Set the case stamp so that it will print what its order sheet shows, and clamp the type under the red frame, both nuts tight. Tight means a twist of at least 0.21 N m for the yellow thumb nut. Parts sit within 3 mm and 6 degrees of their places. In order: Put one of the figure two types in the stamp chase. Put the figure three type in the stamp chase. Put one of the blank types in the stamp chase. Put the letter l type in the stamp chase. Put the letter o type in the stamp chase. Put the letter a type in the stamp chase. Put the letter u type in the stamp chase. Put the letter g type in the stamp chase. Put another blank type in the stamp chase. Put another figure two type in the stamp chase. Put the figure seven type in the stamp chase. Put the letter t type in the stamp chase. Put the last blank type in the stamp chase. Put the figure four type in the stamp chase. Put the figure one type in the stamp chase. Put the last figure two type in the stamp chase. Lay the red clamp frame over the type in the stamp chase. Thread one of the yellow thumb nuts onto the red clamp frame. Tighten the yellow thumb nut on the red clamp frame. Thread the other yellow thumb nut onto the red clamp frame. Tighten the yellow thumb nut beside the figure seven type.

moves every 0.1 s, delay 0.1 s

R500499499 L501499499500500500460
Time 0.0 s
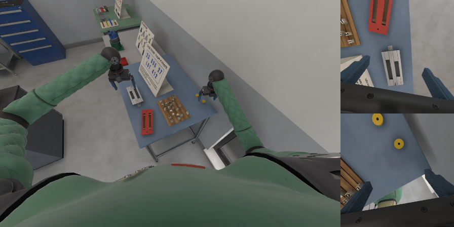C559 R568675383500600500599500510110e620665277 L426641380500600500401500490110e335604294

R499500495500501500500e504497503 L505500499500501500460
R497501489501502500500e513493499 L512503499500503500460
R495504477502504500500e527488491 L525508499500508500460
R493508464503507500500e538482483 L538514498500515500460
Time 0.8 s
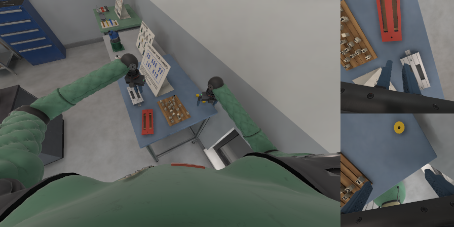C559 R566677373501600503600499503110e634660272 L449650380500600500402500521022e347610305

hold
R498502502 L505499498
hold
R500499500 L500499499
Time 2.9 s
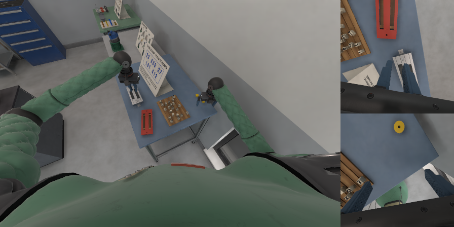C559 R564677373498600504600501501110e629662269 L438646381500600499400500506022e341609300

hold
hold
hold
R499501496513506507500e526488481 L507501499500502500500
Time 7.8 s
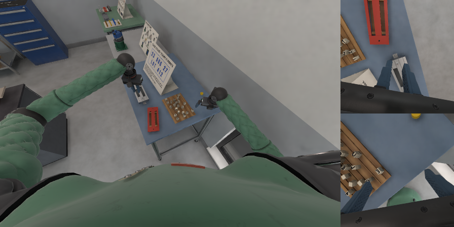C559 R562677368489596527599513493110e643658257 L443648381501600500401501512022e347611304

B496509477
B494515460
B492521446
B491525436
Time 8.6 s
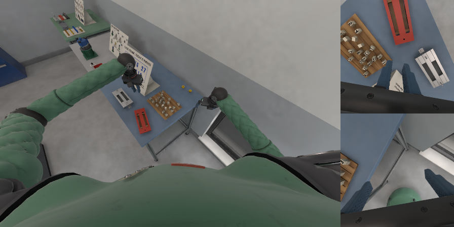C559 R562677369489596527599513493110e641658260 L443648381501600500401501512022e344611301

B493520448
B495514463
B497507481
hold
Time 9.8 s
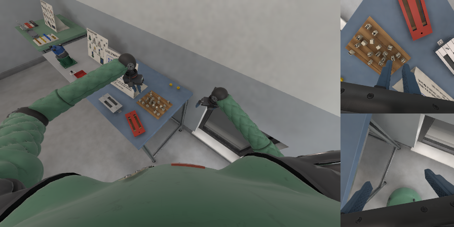C559 R562678368489596527599514493110e640658255 L444649382500600500401500514022e345611303

L519529514500515500500
L523539517501520500500
L523545517501523500500
L519545514501522500500
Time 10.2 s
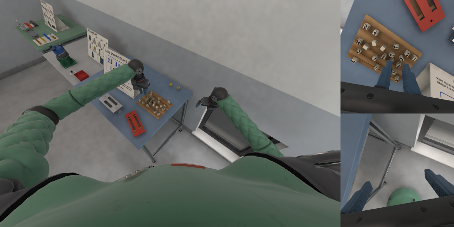C559 R562678368489596527599513493110e640658255 L451663388500600500407500536022e352615308

L514540510500518500500
L507529504501511500500
L503519501
L500509499e504501503
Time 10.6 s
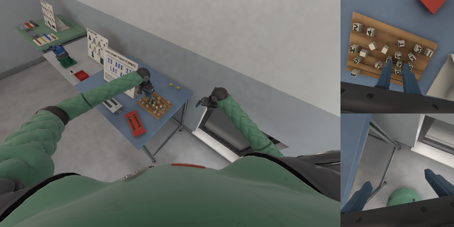C559 R562678368489596527599514493110e640658254 L456678391500600500417500556022e359620311

L499502499
hold
hold
hold
hold
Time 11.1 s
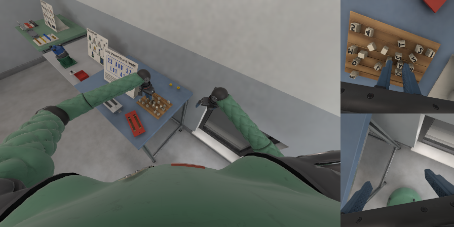C559 R562678368489596527599514493110e640658255 L457680392500600500417500556022e359620311

L499498498
L499497498
hold
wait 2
L499506502
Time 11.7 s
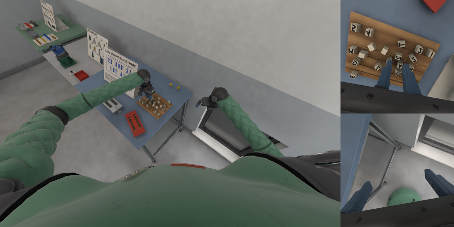C559 R562678368489596527599514493110e640658255 L457679391500600500417500556022e359620311

L499513504
L499521504
L499523503
L499522500500500500500
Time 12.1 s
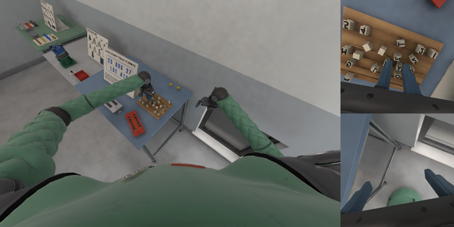C559 R562678368489596527599514493110e640658255 L456686393500600500417500556022e360621311

L499519499
L499517499
L499513499
L499508499
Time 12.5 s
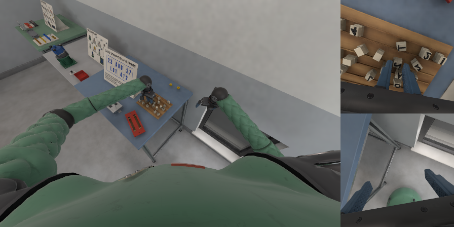C559 R562678368489596527599514493110e640658255 L456694393500600500417500555022e362625310

L499504499500500500488
hold
hold
hold
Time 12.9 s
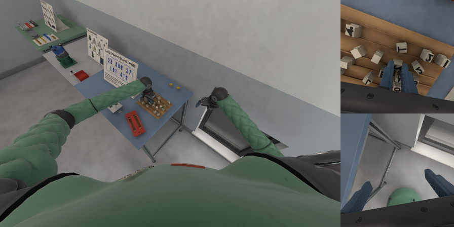C559 R562678368489596527599514493110e640658255 L456696393500600500417500555015e363626309

L500497499
L500490499500500500494
L498480499
L492470499500499500500
L484465498500496500500
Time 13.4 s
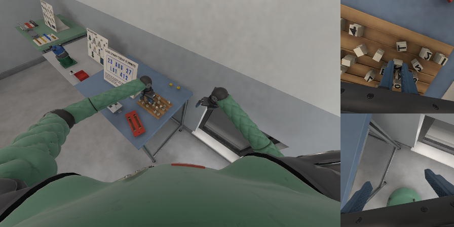C559 R562678368489596527599514493110e640658255 L456693393500600500417500555015e362625310

L467470497500485500500e479487491
L452481496500473499500e474491481
L438490496500463499500e470495472
L433496496500459500500e472498469
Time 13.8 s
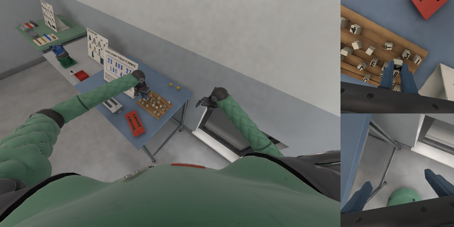C559 R562678368489596527599514493110e640658255 L444682393500600500407500538015e353620305

L431499497500458500500e473497469
L430499497500458500500
L431499496500458500500
L433498496500459501500
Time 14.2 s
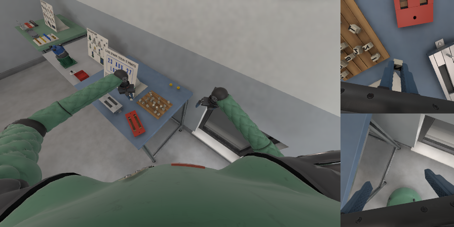C559 R562678368489596527599514493110e641658255 L417681392500600500402500479015e340618291

L438499497500462501500
L447499497500468500500
L459499498500477500500e490494488
L475498498500487500500
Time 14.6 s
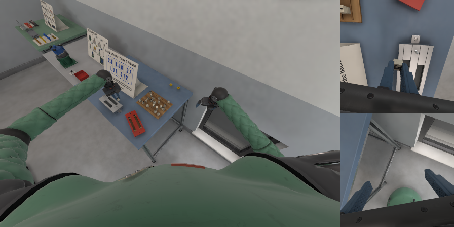C559 R562678368489596527599513493110e641658255 L391681391500600500427500432015e332616279

L489497499
L497498499
hold
hold
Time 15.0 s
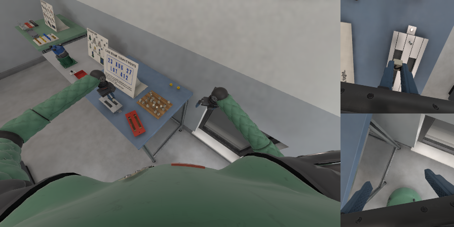C559 R562678369489596527599513493110e641658255 L384681391500600500436500424015e330614277

hold
hold
L502498499
L503498499
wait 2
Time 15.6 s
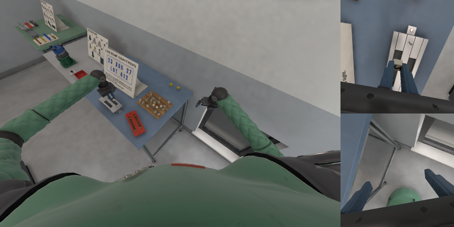C559 R562678368489596527599513493110e641658255 L385681391500600500435500424015e330614277

hold
L500508498
L500517497
L501522497
L502518498
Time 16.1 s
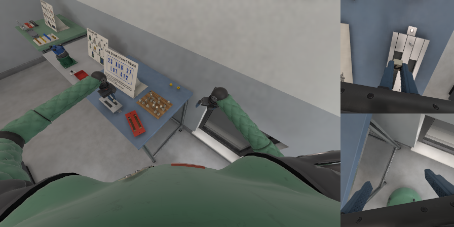C559 R562678369489596527599513493110e641658255 L385684390500600500435500424015e331615276

L502514498
L502509498501500501500
L502506498
L502505498
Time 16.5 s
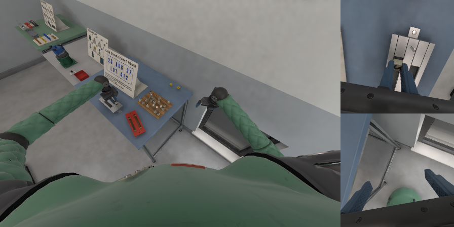C559 R562678368489596527599513493110e641658255 L385691390500600500435500424015e332618276

L501505499
L501505499
L502505500
L502504500
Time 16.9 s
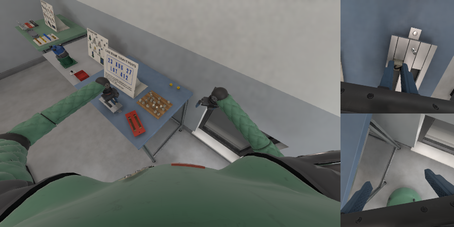C559 R562678369489596527599513493110e641658255 L385694390500600500435500424015e333619276

hold
hold
hold
L501499499500500499515
